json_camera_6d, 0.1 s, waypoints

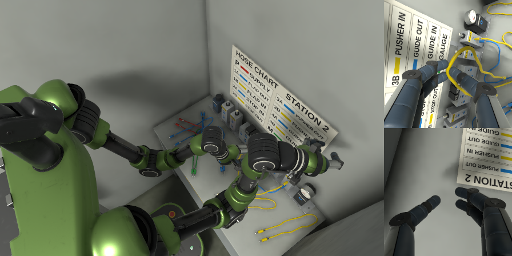R 381 67 692, 74 -12 66, -63 -48 62, 24, tips 0 -21 145, 12 20 147, -12 20 147. L 241 113 993, 88 8 47, -35 78 52, 0, tips 0 10 146, 12 -8 148, -12 -6 148. Base. Camera 1277, -10 -52 -85
{"right": {"position": [0.381, 0.067, 0.692], "rotation": [-0.243, 0.872, 0.426, -0.629, -0.476, 0.615], "gripper": 0.024, "thumb": [0.000, -0.021, 0.145], "index": [0.012, 0.020, 0.147], "middle": [-0.012, 0.020, 0.147]}, "left": {"position": [0.241, 0.113, 0.993], "rotation": [0.323, 0.624, -0.711, -0.354, 0.777, 0.521], "gripper": 0.000, "thumb": [0.000, 0.010, 0.146], "index": [0.012, -0.008, 0.148], "middle": [-0.012, -0.006, 0.148]}, "base": [0.000, 0.000, 0.000]}

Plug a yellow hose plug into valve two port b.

{"right": {"position": [0.381, 0.067, 0.692], "rotation": [-0.248, 0.873, 0.420, -0.629, -0.475, 0.616], "gripper": 0.023, "thumb": [0.000, -0.020, 0.145], "index": [0.012, 0.019, 0.147], "middle": [-0.012, 0.020, 0.147]}, "left": {"position": [0.241, 0.113, 0.993], "rotation": [0.324, 0.625, -0.711, -0.358, 0.776, 0.519], "gripper": 0.000, "thumb": [0.000, -0.006, 0.139], "index": [0.012, 0.006, 0.142], "middle": [-0.012, 0.006, 0.142]}, "base": [0.000, 0.000, 0.001]}
